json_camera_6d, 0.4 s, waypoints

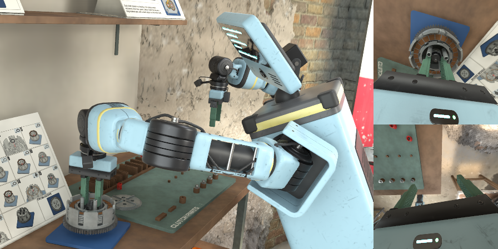R 107 -15 1843, -9 97 23, 23 -21 95, 100. L -246 196 1254, -9 97 24, -97 -14 19, 24. Base. Camera 602, 9 -97 -24
{"right": {"position": [0.107, -0.015, 1.843], "rotation": [-0.969, -0.137, 0.207, 0.232, -0.206, 0.951], "gripper": 0.100}, "left": {"position": [-0.246, 0.196, 1.254], "rotation": [-0.215, 0.216, -0.952, -0.972, -0.138, 0.188], "gripper": 0.024}, "base": [0.000, 0.000, 0.000]}

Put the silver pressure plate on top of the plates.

{"right": {"position": [0.107, -0.015, 1.843], "rotation": [-0.969, -0.137, 0.207, 0.232, -0.206, 0.951], "gripper": 0.100}, "left": {"position": [-0.246, 0.193, 1.254], "rotation": [-0.215, 0.216, -0.952, -0.972, -0.138, 0.189], "gripper": 0.024}, "base": [0.000, 0.000, 0.000]}
